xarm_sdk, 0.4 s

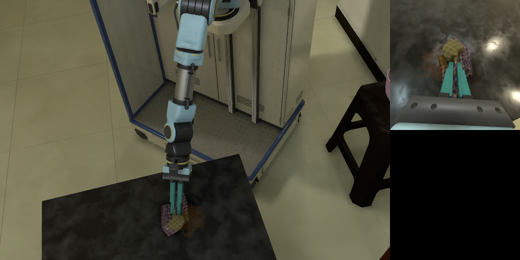R 436 -831 769, 27 -60 -76, -91 -41 0, 7. Camera 950 -1268 1950, -42 47 -77, 82 56 -10
arm.set_servo_cartesian([435.6, -830.9, 768.9, 179.8, -40.8, -65.6])
arm.set_gripper_position(79)

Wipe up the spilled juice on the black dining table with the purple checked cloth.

arm.set_servo_cartesian([503.8, -791.7, 762.3, 179.5, -39.9, -65.5])
arm.set_gripper_position(68)
